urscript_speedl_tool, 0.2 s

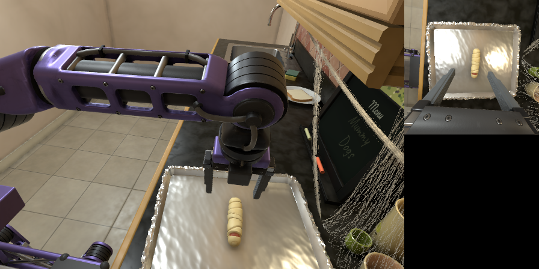R 80 338 299, 7 96 27, 99 -4 -13, 80. Camera 482, 4 58 82, 100 -6 0

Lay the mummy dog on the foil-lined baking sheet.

halt
